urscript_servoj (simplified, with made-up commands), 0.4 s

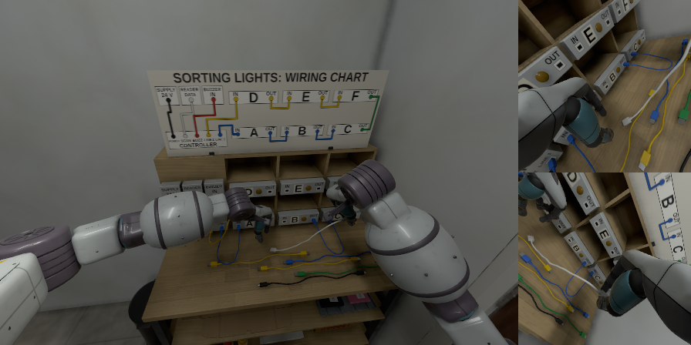R joints 46 33 -20 128 14 -111 5, 630 -288 272, 9 -46 -88, 98 19 0, 4, tips 22 40 153, 24 72 155, 9 56 78. L joints 81 35 -83 101 48 -59 47, 712 -18 107, -3 -5 -100, -89 45 0, 17, tips 21 -32 153, 23 -85 155, 9 -54 93. Torso joints 539. Base. Head 0 29. Camera 157 0 694, 88 0 -48, 0 -100 0
right: servoj([0.8083, 0.5820, -0.3495, 2.2253, 0.2504, -1.9345, 0.0932])
right: rq_move(247)
right: set_thumb([0.022, 0.040, 0.153])
right: set_index([0.024, 0.072, 0.155])
right: set_middle([0.009, 0.056, 0.078])
left: servoj([1.4215, 0.6032, -1.4411, 1.7711, 0.8295, -1.0263, 0.8287])
left: rq_move(218)
left: set_thumb([0.021, -0.032, 0.153])
left: set_index([0.023, -0.085, 0.155])
left: set_middle([0.009, -0.054, 0.093])
set_torso([0.539])
set_base([0.000, 0.000, 0.0000])
set_head([-0.0012, 0.5007])

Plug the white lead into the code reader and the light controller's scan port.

right: servoj([0.8524, 0.5558, -0.3756, 2.2054, 0.2410, -1.9612, 0.0937])
right: rq_move(255)
right: set_thumb([0.022, 0.049, 0.151])
right: set_index([0.026, 0.062, 0.152])
left: servoj([1.3888, 0.5952, -1.4334, 1.6835, 0.9683, -0.8849, 0.7086])
left: rq_move(217)
left: set_index([0.023, -0.085, 0.154])
set_base([0.000, 0.000, 0.0002])
